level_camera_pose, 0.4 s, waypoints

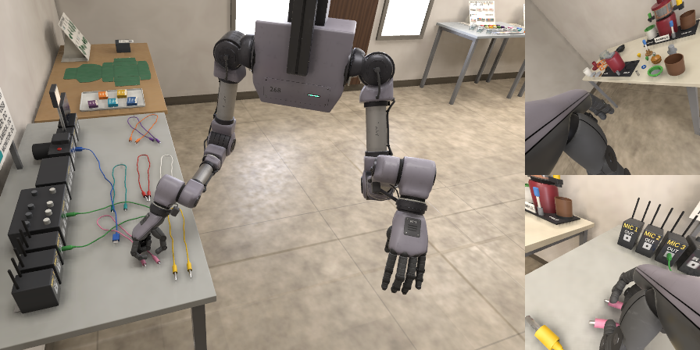R -292 876 782, 21 94 -28, -89 6 -44, 13, tips 15 26 109, 23 66 110, 5 43 74, -11 40 66, -27 38 60. L 335 635 568, 0 100 0, 24 0 97, 96, tips 15 12 123, 26 -106 124, 5 -106 125, -16 -106 122, -40 -102 103. Base. Camera 897, 4 57 82, 100 -6 0
R427719446521594472411506456013t500500500i500500500m500500500r500500500l500500500 L584659392500600500524500597096t500500500i500500500m500500500r500500500l500500500 B500500500

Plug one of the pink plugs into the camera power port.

R419720444516594469405506470013m500500501r500500501
